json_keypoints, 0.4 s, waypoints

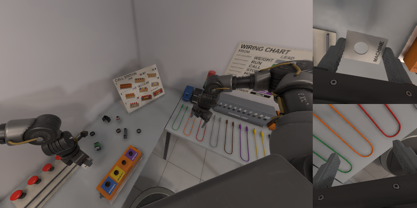R 452 -410 871, 0 0 -100, -97 -25 1, 89. L 412 280 854, 0 0 -100, -71 -70 0, 63. Base. Camera 128 -24 1458, 67 -20 -71, -29 -96 0
{"right": {"points": [452.5, -409.8, 991.3, 504.8, -396.0, 871.0, 398.9, -423.9, 871.6]}, "left": {"points": [411.0, 280.1, 974.1, 382.0, 251.2, 853.9, 441.1, 309.3, 854.2]}, "base": [0.0, 0.0, 0.000]}

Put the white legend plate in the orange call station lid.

{"right": {"points": [452.1, -409.7, 991.4, 504.5, -395.9, 871.2, 398.6, -423.8, 871.7]}, "left": {"points": [366.4, 138.0, 979.2, 339.7, 113.3, 859.2, 393.7, 162.5, 859.3]}, "base": [0.1, 0.0, 0.000]}
